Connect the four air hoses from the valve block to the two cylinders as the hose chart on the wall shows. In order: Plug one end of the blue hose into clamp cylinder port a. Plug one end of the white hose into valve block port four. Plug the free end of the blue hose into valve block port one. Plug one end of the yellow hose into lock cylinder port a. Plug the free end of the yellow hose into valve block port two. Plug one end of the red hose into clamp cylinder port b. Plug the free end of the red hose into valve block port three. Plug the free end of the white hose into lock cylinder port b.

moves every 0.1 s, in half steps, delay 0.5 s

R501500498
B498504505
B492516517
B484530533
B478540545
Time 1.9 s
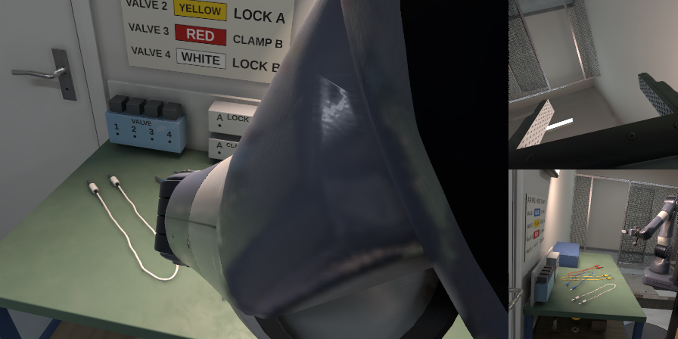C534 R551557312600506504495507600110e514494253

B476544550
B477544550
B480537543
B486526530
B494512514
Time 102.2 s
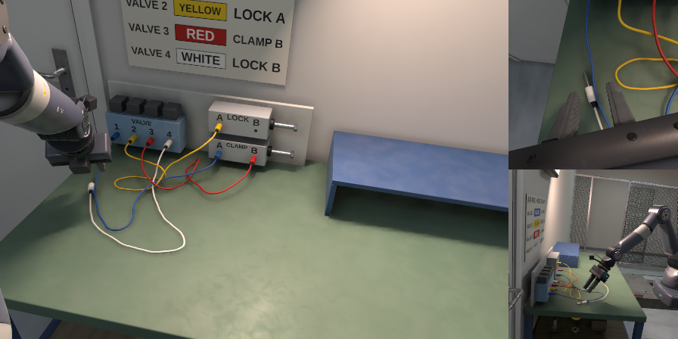C534 R418623422487582556597500523034e438518327

hold
hold
R494500508
R486502520
R474508540
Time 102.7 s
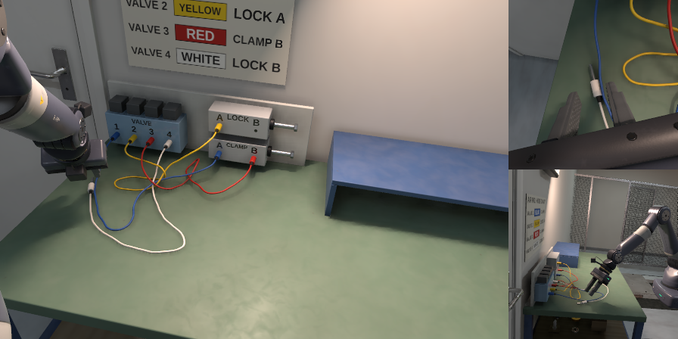C534 R416625420485582556597500526034e437519328

R467512555499500502500
R470522550
R478526538500500500510
R490528525
R502528511
R519518504
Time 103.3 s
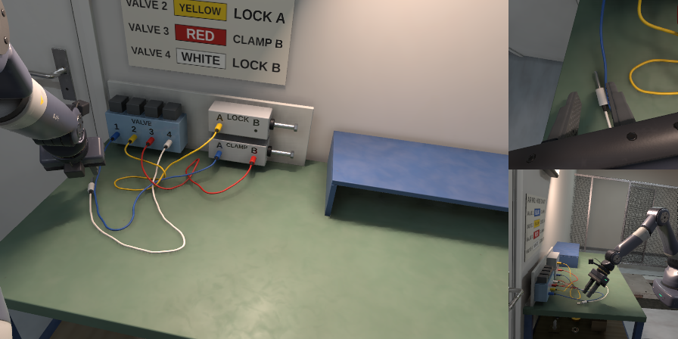C534 R413626426485582556597500526034e435522331

R532506500
R534502490
R529504476
R520504465
R513504458500500500488
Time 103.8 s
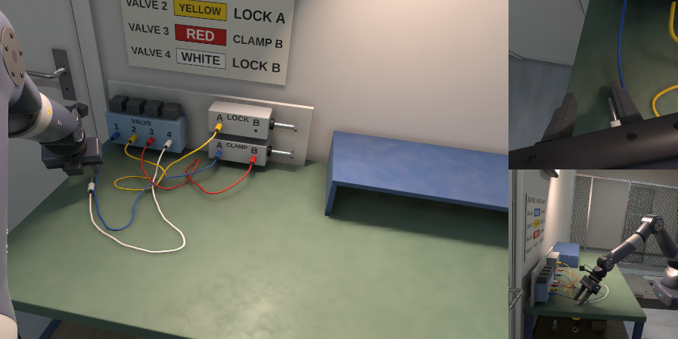C534 R408634435485582555597500526044e432532339

R507504459
R502502465
R500500476
R500500483
hold
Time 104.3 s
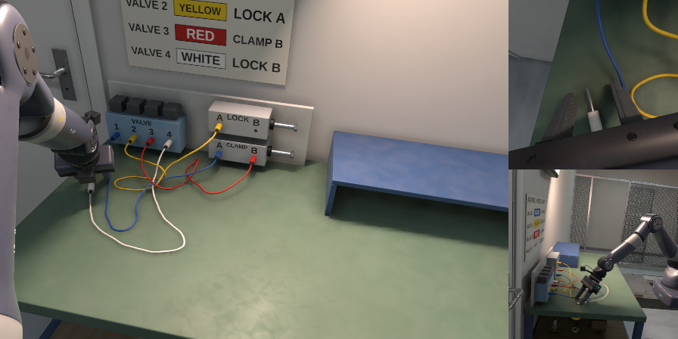C534 R415636431485582555597500526044e436530338

hold
hold
R502498497500500500468
hold
hold
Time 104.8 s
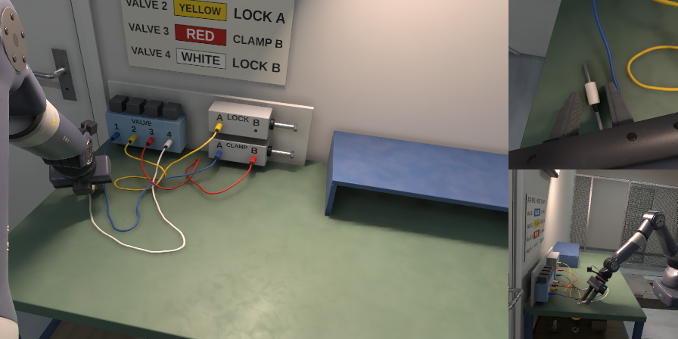C534 R416637424485582555597500526032e436527335

hold
hold
hold
R501490498
R501480498
R506462499
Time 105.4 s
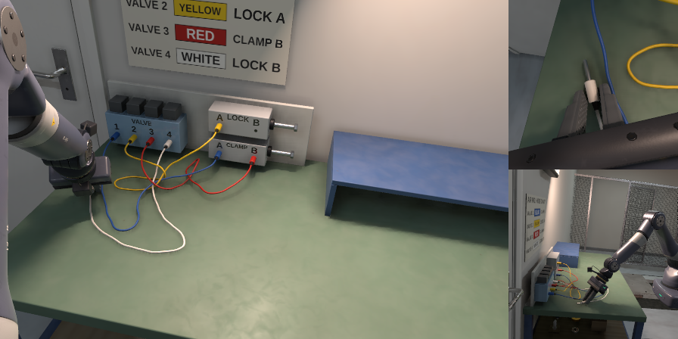C534 R416637423485582555597500526015e436526335

R511442498
R517440497
R517454497
R514468498
R508480499
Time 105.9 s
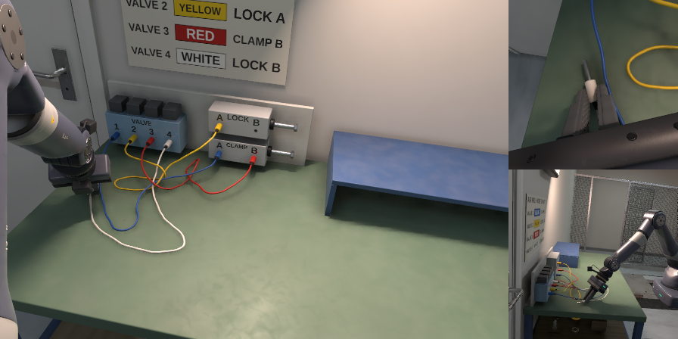C534 R416635423485582555596500526013e436525334

R506490499
hold
hold
hold
R514494498503502500500
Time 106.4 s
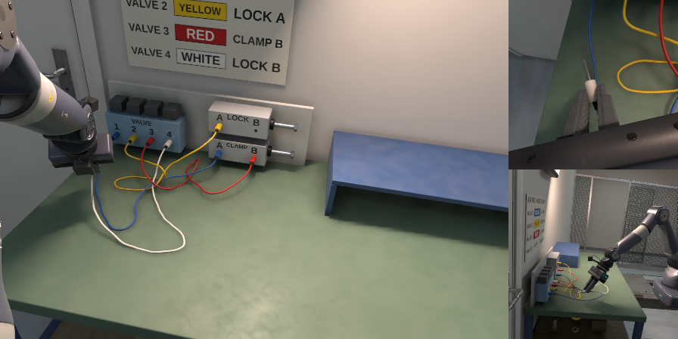C534 R419623423485582555597500526013e439519328

R528490498503504500500
R553482501500508500500
R577474502500512500500
R595468503500516500500
R604468502500516500500
R605468503500516500500
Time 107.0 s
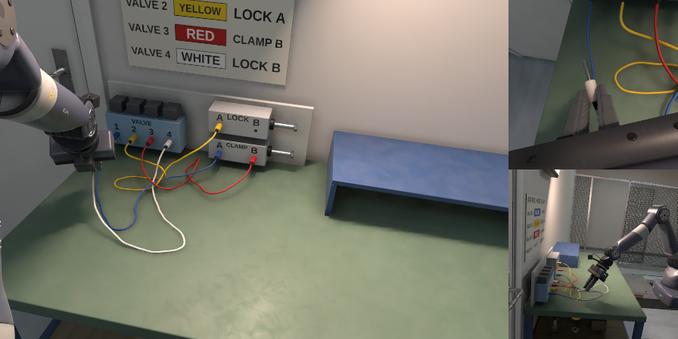C534 R421622423485582556597500526013e439518327

R607468504500518500500
R607466504501518498500
R606464501501518498500
R605466503500518500500
R605466503500516500500
